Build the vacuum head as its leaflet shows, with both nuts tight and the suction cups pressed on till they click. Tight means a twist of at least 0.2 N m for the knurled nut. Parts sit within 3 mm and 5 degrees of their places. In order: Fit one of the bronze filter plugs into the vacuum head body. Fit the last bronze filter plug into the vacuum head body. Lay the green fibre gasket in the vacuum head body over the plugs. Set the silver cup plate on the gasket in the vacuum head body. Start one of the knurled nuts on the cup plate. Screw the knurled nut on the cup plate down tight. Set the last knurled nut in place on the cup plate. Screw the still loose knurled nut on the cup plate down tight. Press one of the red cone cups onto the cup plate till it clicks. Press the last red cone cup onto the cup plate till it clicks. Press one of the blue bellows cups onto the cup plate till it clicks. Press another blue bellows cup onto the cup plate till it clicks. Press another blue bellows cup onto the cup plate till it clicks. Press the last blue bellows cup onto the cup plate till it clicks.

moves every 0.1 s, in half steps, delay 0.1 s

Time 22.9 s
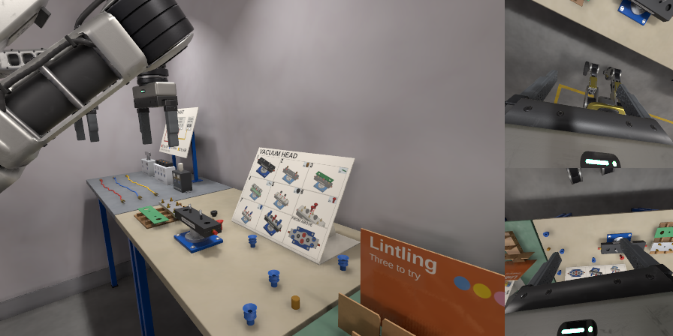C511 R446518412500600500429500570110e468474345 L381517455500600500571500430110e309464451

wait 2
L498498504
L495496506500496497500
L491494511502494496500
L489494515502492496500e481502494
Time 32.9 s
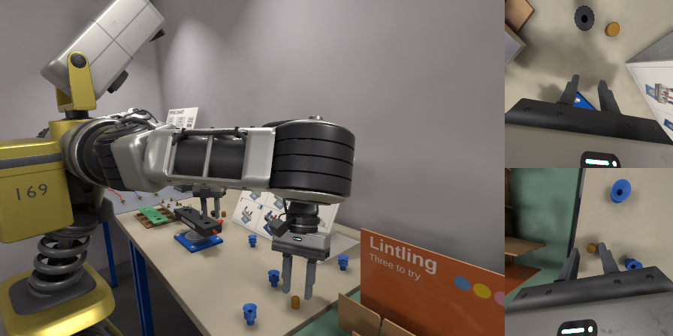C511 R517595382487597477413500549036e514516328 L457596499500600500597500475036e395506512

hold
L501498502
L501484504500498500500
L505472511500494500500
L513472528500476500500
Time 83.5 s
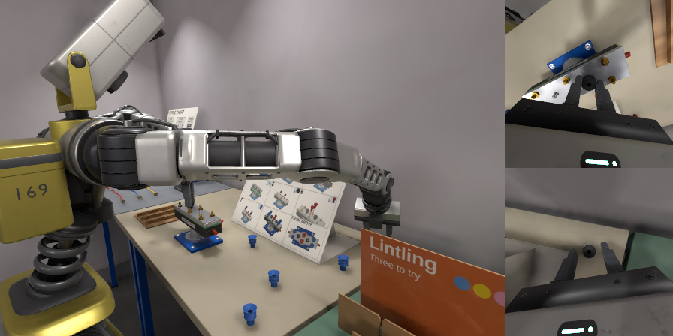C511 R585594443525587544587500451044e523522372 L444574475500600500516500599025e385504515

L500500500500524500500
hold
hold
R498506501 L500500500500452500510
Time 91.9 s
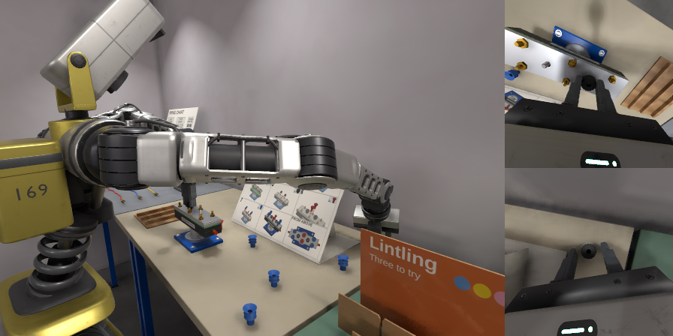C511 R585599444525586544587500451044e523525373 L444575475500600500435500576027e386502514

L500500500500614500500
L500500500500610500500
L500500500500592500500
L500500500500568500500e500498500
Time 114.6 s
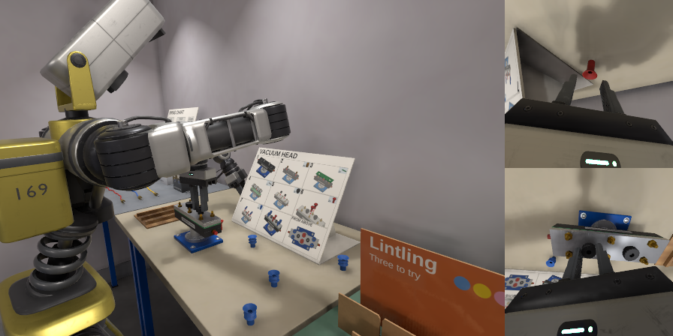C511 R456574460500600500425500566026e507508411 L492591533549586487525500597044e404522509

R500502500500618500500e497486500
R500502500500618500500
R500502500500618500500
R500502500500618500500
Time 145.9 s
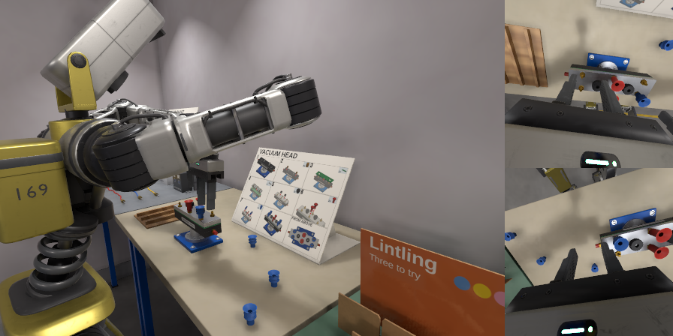C511 R466564432491599494443500582045e519499383 L449563483500600500551500414044e385497513

R544530403486504518500 L601490431e609490449
R545530401487504519500 L603488431e605496440
R544530403487504519500 L601492431e600504434
R544530403487504516500 L599498432e593508427
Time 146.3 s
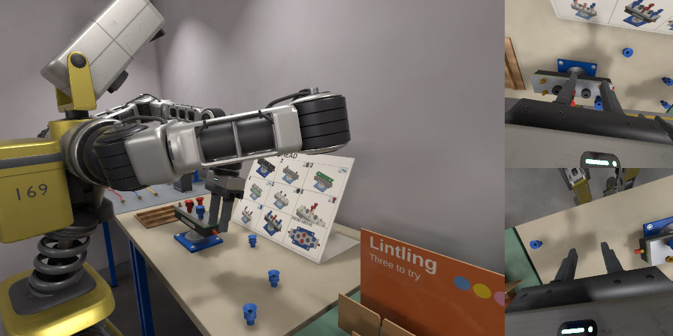C511 R475570410477596486445499584045e522508355 L472560468500600500551500414044e409495502

R544530403487504516500 L590522441
R544532403489504515500 L574552452
R543536405490504514500 L548586471
R541538412491502511500 L523606488
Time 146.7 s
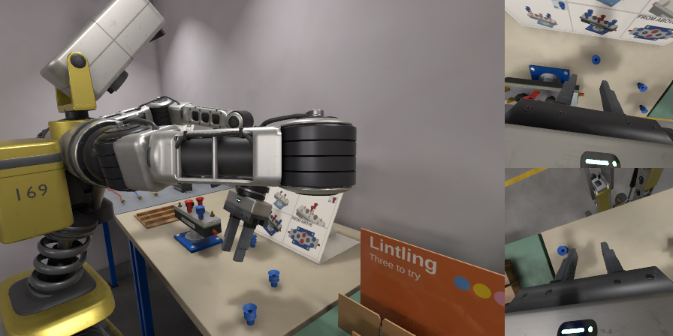C511 R485577389464591479448499585045e515516330 L491565454499600500551500414044e428501487

R533544432493502507500 L507604500e516554491
R524548454496500505500 L501590502e508540494
R513542476497500502500 L500564503e507530495
R504530492 L500542503e505522497
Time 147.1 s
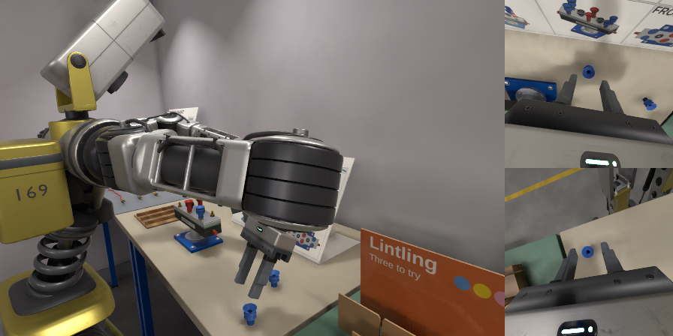C511 R492587373457587475449499586045e507519318 L494586452500600500551500414044e432512483

R503516500 L500520503e500512500
Re501498502 L500506500e500506500
hold
hold
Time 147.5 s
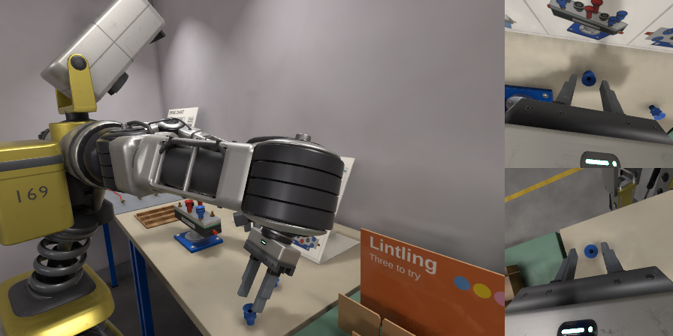C511 R492591372457586475449500586045e507520319 L494592453500600500551500414044e433516483

R500502500 L498502501
hold
L500504500
L499512498
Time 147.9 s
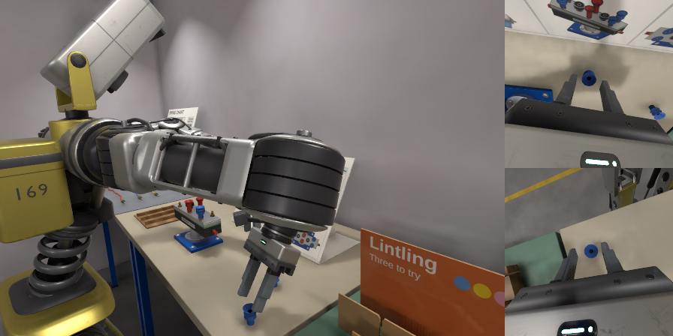C511 R492591372457586474449500586045e508519319 L494592453500600500551500414044e432515483

L499520498
L500528500
L500524500
L500512500
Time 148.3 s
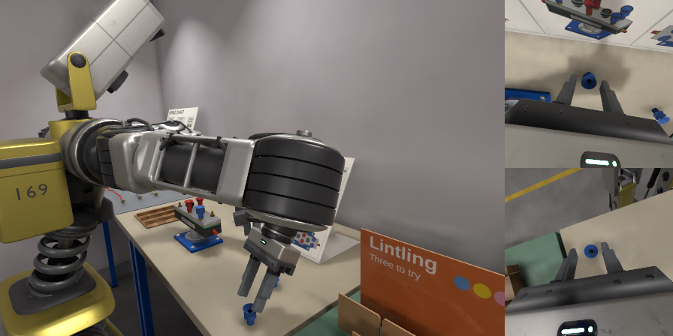C511 R492591372457586474449500586045e508519319 L494596452500600500551500414044e433518483

hold
hold
L500500500500500500460
L500500500500500500460
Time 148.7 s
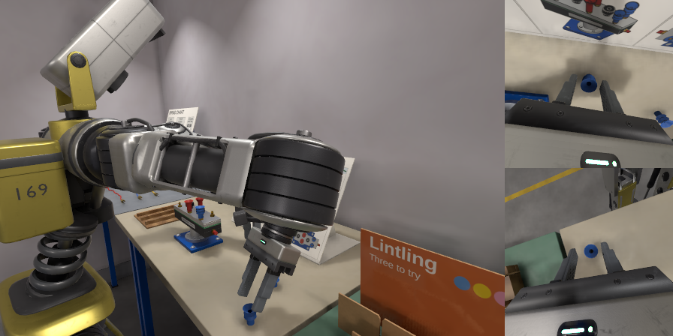C511 R492591372457586474449500586045e508519319 L494598452500600500551500414044e433519483

L500500500500500500460
L500500500500500500490
L500494500500500500490
L496470501500500500490
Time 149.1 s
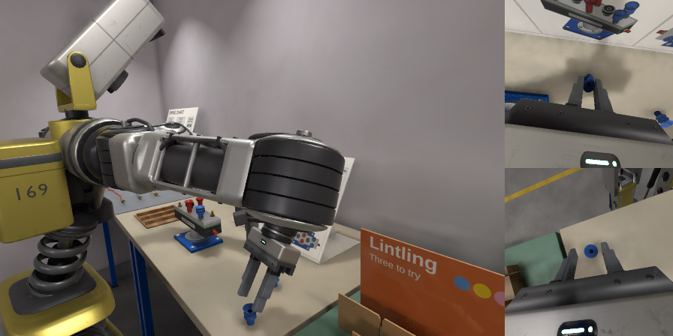C511 R492591372457586474449500586045e508519319 L494598452500600500551500414019e433519483

L488442501500500500491
L470418502500496500491
L447406506500492500491e463430541
L430404505501492502491e449426546
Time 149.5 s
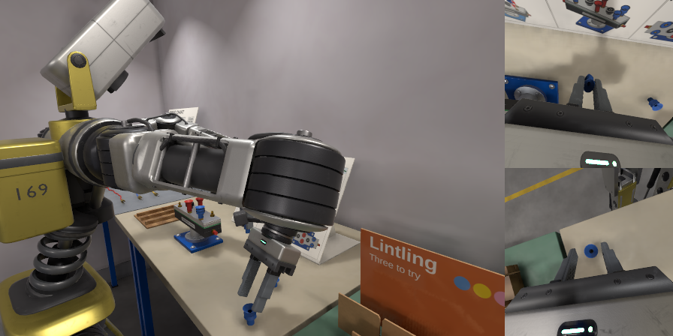C511 R493591372457586474449500586045e508519319 L489584453501600500553500415018e430512487

L420410505500492503500e443430543
L421422507500492503500
L429438507498492501500
L440468506
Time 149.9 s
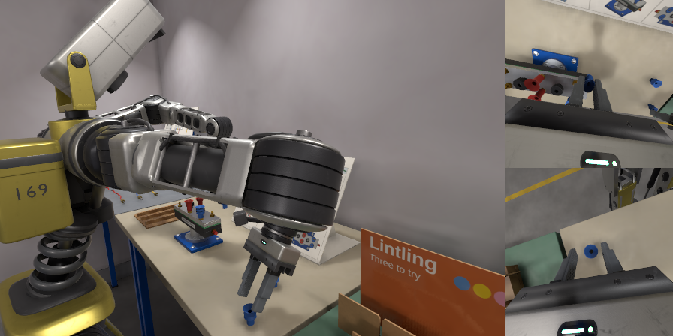C511 R492591372457586474449500586045e508519319 L473565454501600500558500418017e418497496

L455498503
R500500500 L476518500501498502500
L491526501
L498520501
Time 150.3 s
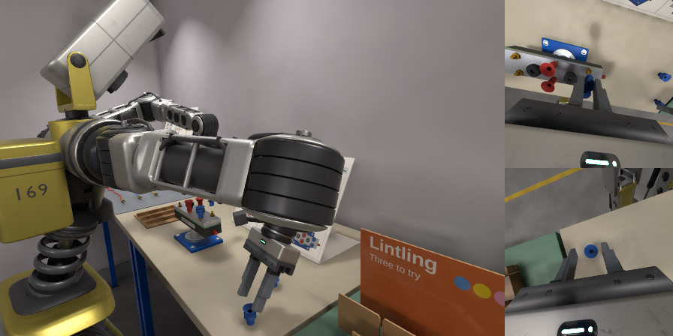C511 R492591372457586474449500586045e507519319 L465565455500600500559500420017e411494501

hold
hold
hold
hold
R498508501 L500504500
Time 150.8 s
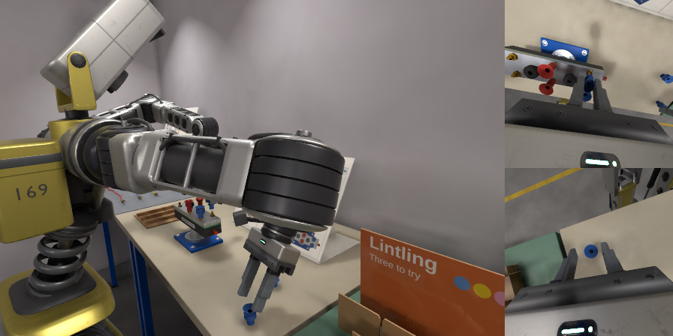C511 R492591372457586474449500586045e507519319 L465567455500600500559500420017e412496501

R497518502 L500508497
R497528502 L500514497
R500532500 L500518500
R500522500 L500520500
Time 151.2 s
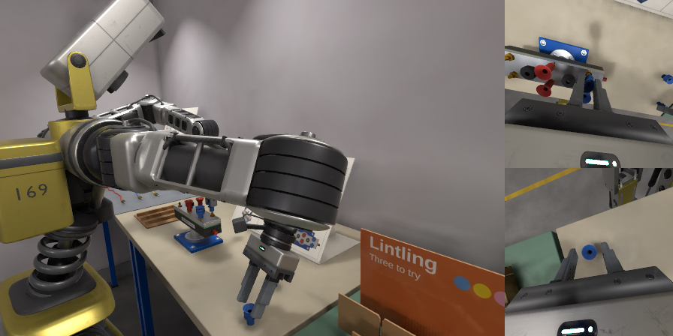C511 R492595372457586474449500586045e509519320 L465569455500600500559500420017e412496501

L500522500
L500528500500500500500
L498530501500500500491
L500524500500500500490
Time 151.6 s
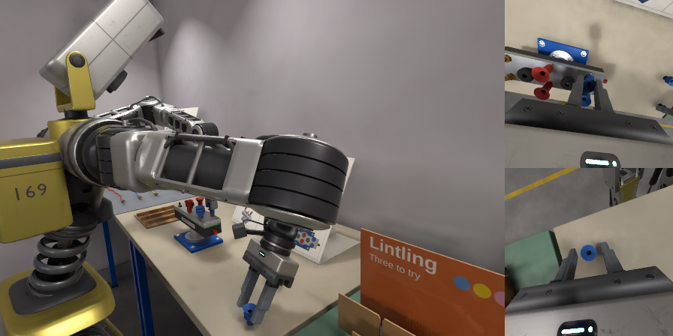C511 R492597372457586474449500586045e509520321 L465571455501600501559500420021e413497501

L498516501498500501490
L500506500498500501490
L499496498498500501490
L499492498500500500490e499492498
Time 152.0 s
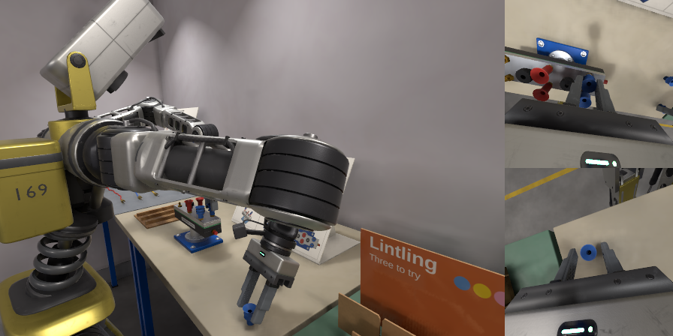C511 R492597372457586474449500586045e509520321 L465571455501600500559500420024e413498501

Le501486494
hold
hold
hold
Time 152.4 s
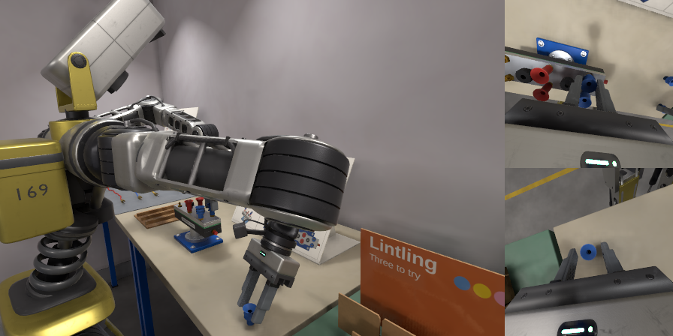C511 R492597373457586474449500586045e509520321 L465571455501600500560500420026e412497501

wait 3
R499500498
hold
hold
R499502498500500500460 L499492498500502500510
R499502498500500500460
R500500500502500499467
hold
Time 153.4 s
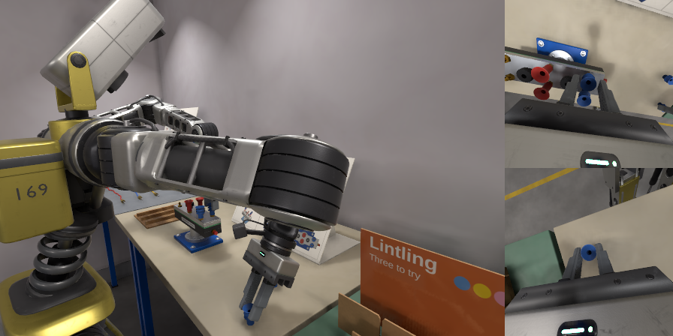C511 R492597372457586474449500586025e509520321 L465570454501600500559499419036e412496501

R500496500500500500500 L500498503
R498474504 L497476502
R494450512 L490452507
R479436537 L467444526
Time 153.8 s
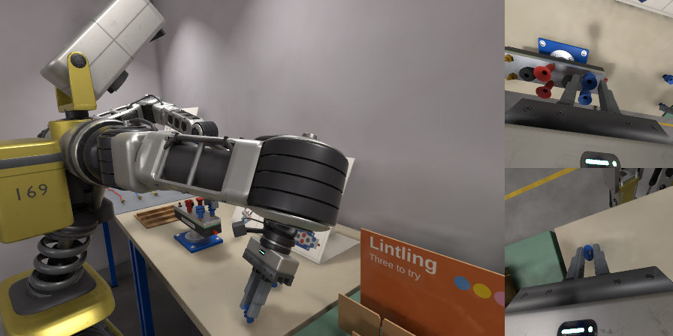C511 R492595373457587475449500586017e509519320 L465568455501600500559500419036e411495501

R465432564500498500500 L441452545500498500508
R456440583 L423470560
R451452589498498501500 L413488567
R449460593e547468611 L408498571e385506535
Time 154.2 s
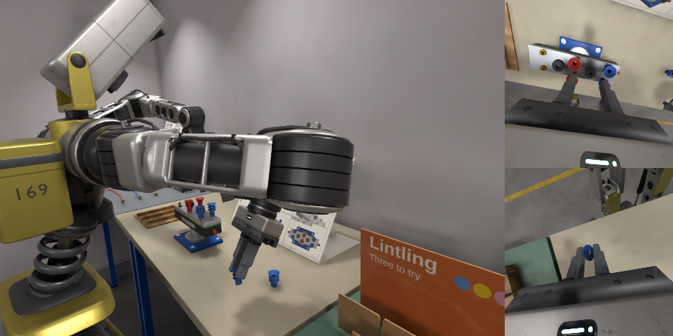C511 R485581385458587474448500586017e514518329 L453558463501600500560499420044e397491508

R448460596501498502500 L406500572e378508525
R448460596 L405500570500500503500
R448462596501498502500 L407500569
R448462596501498502500 L408502571
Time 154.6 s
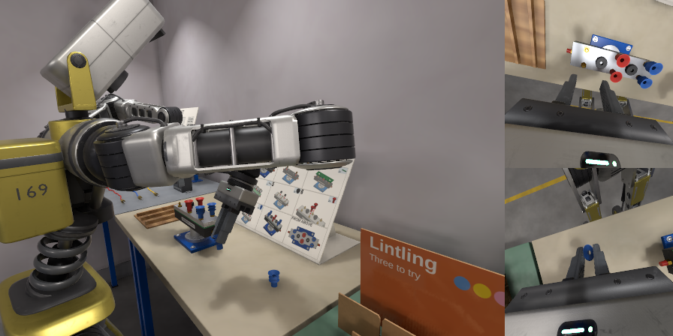C511 R474572406458587473447501585017e523511354 L433558479501600500560499420044e370494514

R448462596501498502500e492474613 L406502572
R448462596502498499500 L407502569
R448462596502496499500 L412500565
R448460596 L423500560
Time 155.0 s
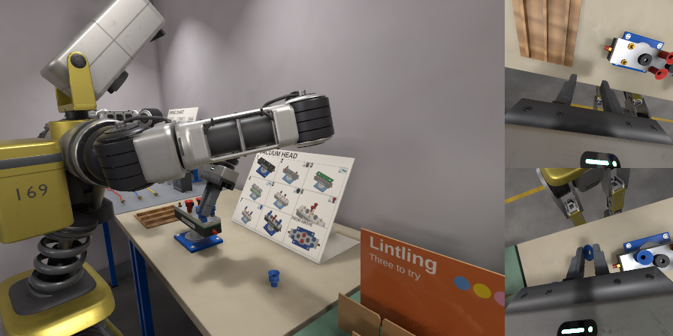C511 R462564427459587472445501584017e521506380 L412558494501600500560499420044e342504511

R450460595501498502500e456480597 L437502550
R450462595501498502500e449480593 L455502537
R450462595e442484588 L470500524
R450462595500498500500e434486584 L485500513
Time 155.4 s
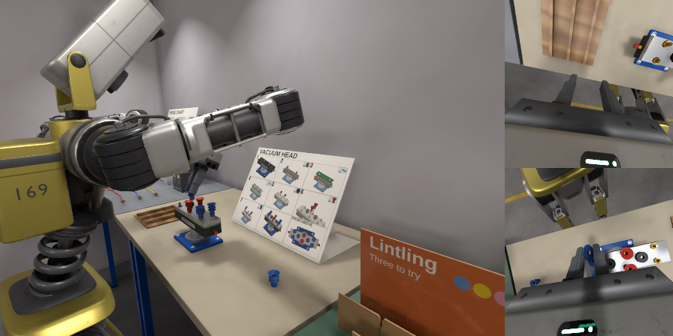C511 R451555448459587471443500582017e511502403 L398558505501600500559499420044e326512503

R451464594502496499500e426488579 L495500503
R452476591e422494573
R454494584
R464526567
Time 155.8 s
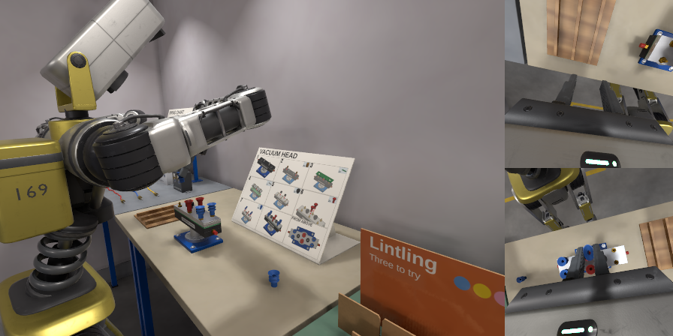C511 R439547469460587470442501581017e495500421 L396558506500600500560500420044e325513502

R476558549501498502500
R490574527
R497574510
R501556502
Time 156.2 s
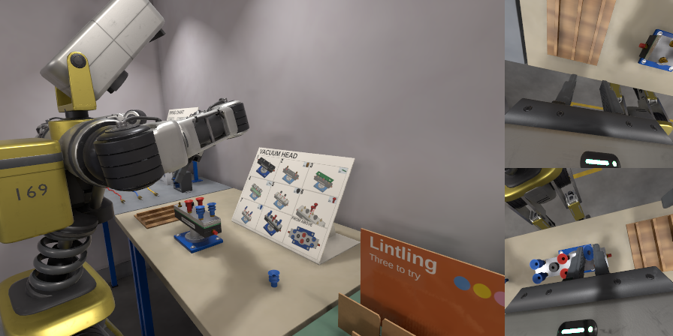C511 R433557480459586470441500580017e484507430 L396558506500600500560500420044e325513502

R502538499
R503518500
hold
R500500500
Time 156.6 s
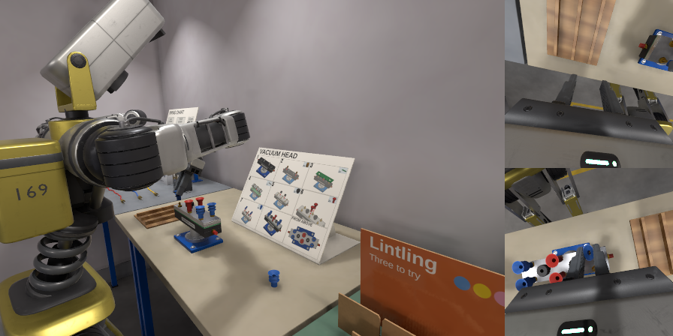C511 R433566480459586470441500581017e485512430 L397558506500600500560500420044e325513502

hold
hold
hold
R500504500502500499500
R500508500
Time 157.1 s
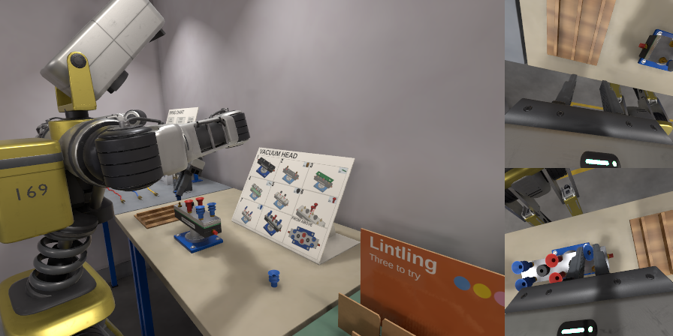C511 R433566480459586470441500581017e485512430 L397558506500600500560500420044e325513502

R502514499500500497500
R502518499
R499518498
R500522497
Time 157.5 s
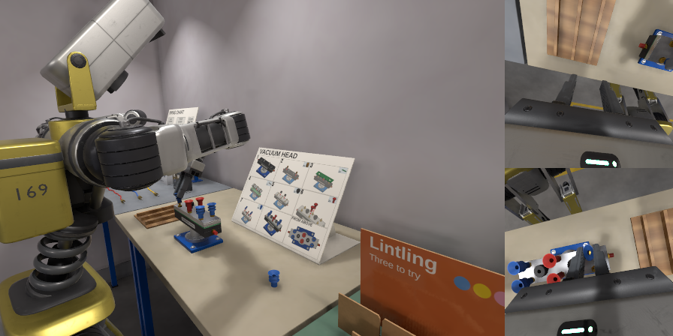C511 R433569480460587471441500581017e485512430 L397558506500600500560500420044e325513502

R500524497
R502528499
hold
R500514497
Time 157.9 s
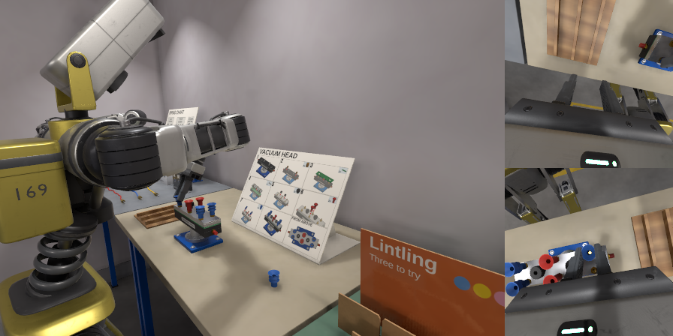C511 R433571480460587471441499581022e485514430 L396558506500600500560500420044e325513502

R499504498
R500494497
R500492497
hold
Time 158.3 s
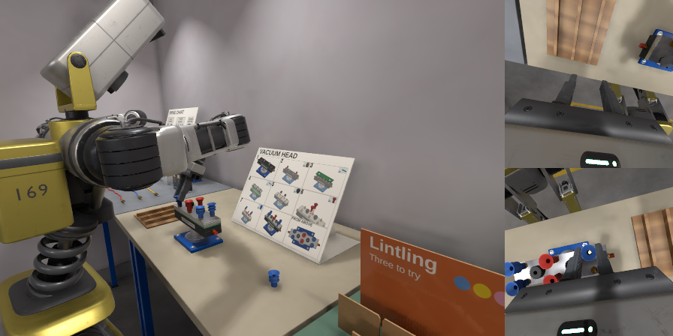C511 R433571480460587471441500581025e485514430 L397558506500600500560500420044e325513502

hold
hold
R499492498498500501510
hold
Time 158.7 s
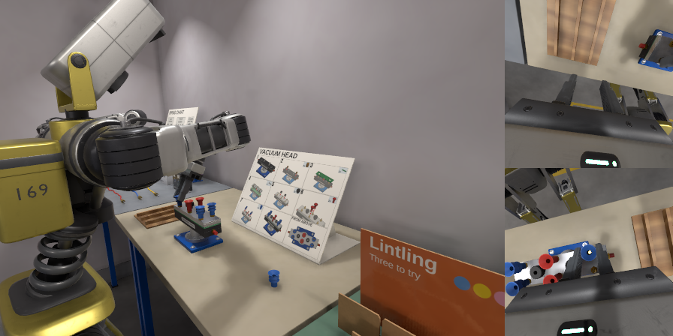C511 R433571480461587472441500581026e485514430 L397558506500600500560500420044e325513502

hold
hold
R500496500
R500472500500500497500
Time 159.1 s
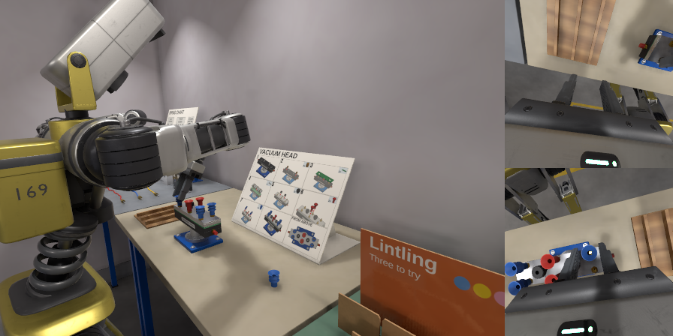C511 R433570480460587471441500581036e485513430 L397558506500600500560500420044e325513502

R500442497e501458494
R507418490502500496500
R517410483505502494509
R537432462505502494500
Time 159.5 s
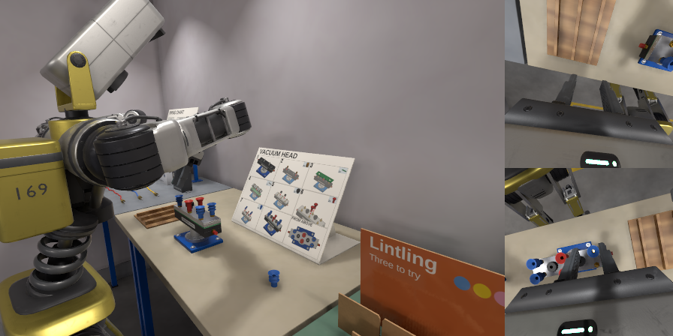C511 R434556478463589473441500581037e486506429 L396558506500600500560500420044e325513502

R554468442504502492500
R569506428506502491500
R578530420507502490500e580488416
R580540416508502487500
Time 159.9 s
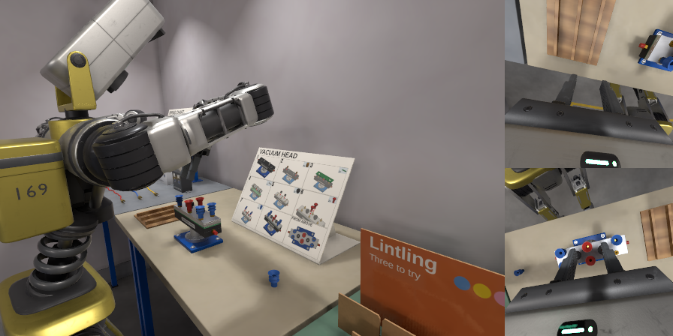C511 R447551465468592478443500582045e499498417 L397558506500600500560500420044e325513502

R579542414510504486500
R577542415510504486500
R578542417507502485500e548502402
R578542417507502485500e536502403
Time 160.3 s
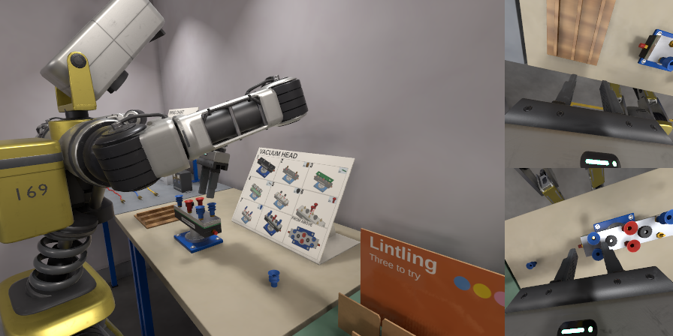C511 R464561447477596486445499584045e514498396 L397558506500600500560500420044e325513502

R578542417508504484500
R578542417508504484500
R578542417508502487500
R578542417506502488500
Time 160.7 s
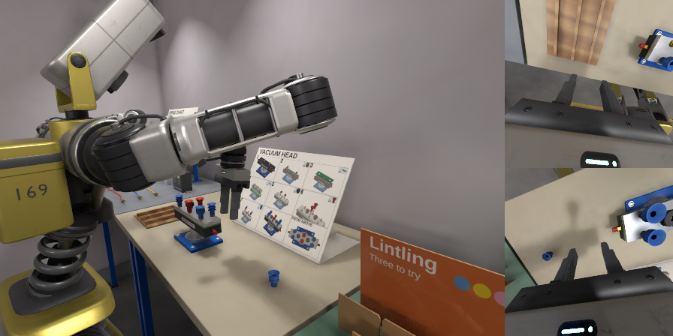C511 R482570428488599493447499585045e521500373 L397558506500600500560500420044e325513502

R578544417505504487500e495526383
R577546418505504487500
R573548423505502489500
R559552438503500493500
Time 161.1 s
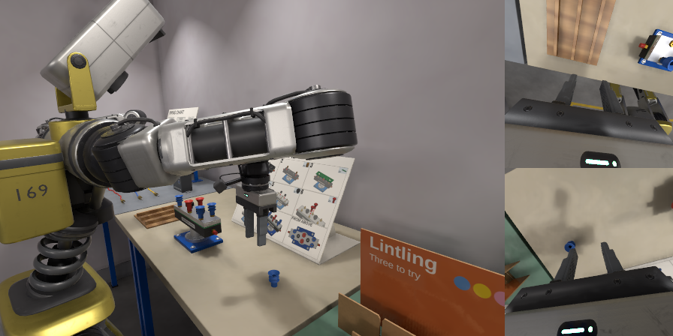C511 R499580410497600499449499586045e520507346 L396558506500600500560500420044e325513502

R542554455501500494500
R524548475
R510536490
R503518500
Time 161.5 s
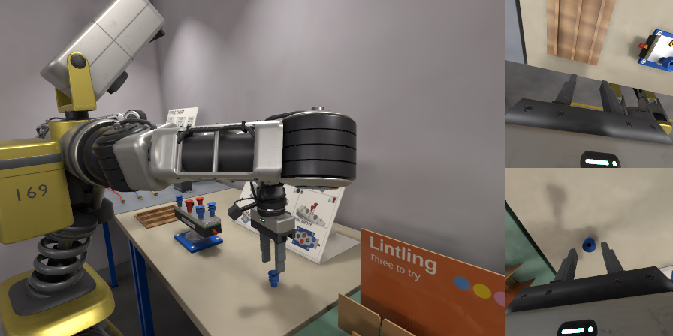C511 R507591402500600500449500586045e517514334 L397558506500600500560500420044e325513502

hold
R500500500
hold
R500502500
R498508501
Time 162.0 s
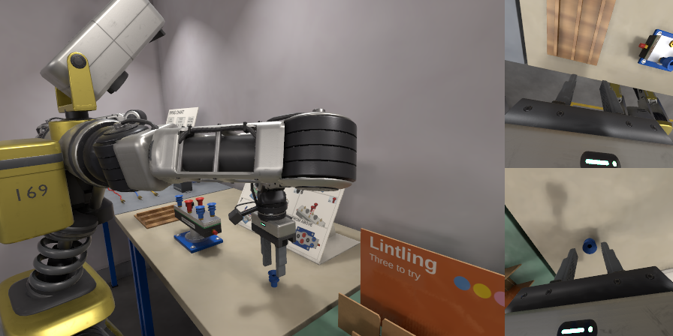C511 R507592402500600500449500586045e517514334 L397558506500600500560500420044e325513502

R498516504
R498524504
R498528501
R500518500
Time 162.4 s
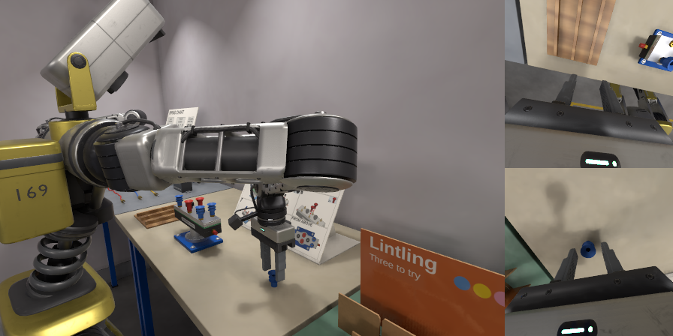C511 R506596402500600500449500586045e518515336 L397558506500600500560500420044e325513502

hold
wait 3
R500500500502500499460
R500500500500500500460
R500500500500500500461
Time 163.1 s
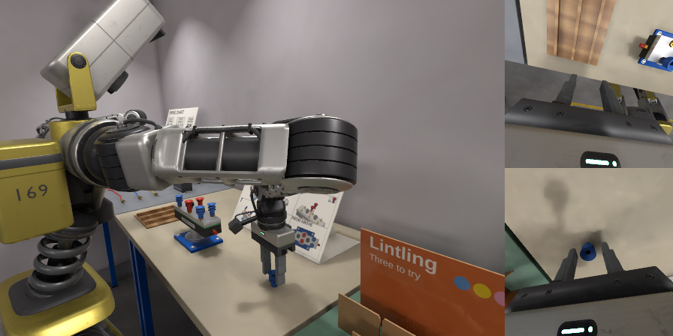C511 R506598402500600500449500586039e518516337 L397558506500600500560500420044e325513502

hold
R500486500
R500460500
R500430500
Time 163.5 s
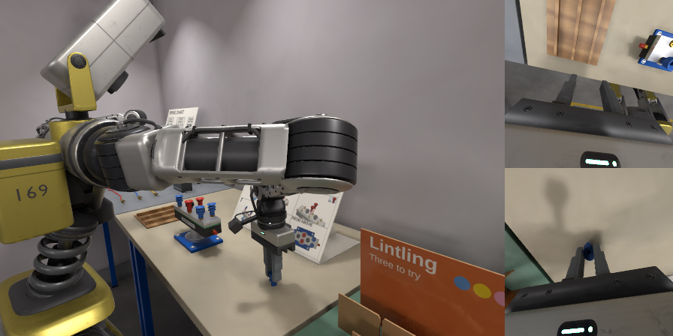C511 R506597402500600500449500586017e518515336 L397558506500600500560500420044e325513502

R500404500
R498390501498498501500
R495386506
R482394520498498501500e506462518
